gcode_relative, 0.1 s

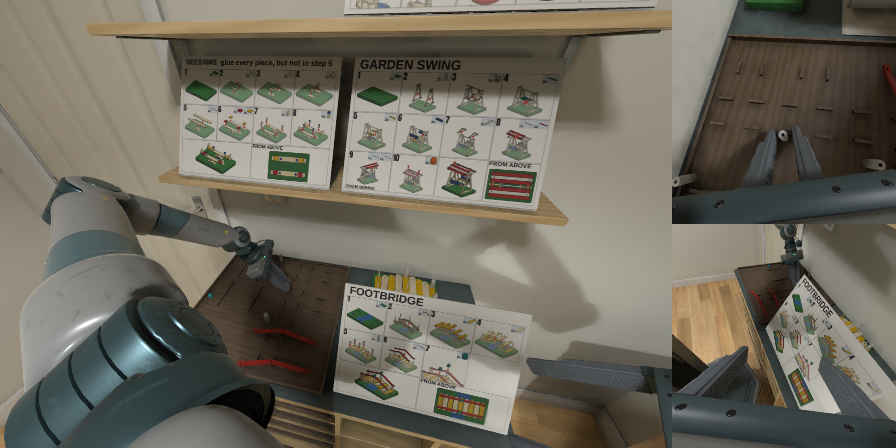R 393 -60 344, -1 71 -71, 100 1 0, 113. L 429 588 37, 35 -35 -87, -71 -71 0, 25. Base. Head 42 36. Camera 119 60 741, 60 54 -59, 67 -74 0

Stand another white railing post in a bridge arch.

G4 P0
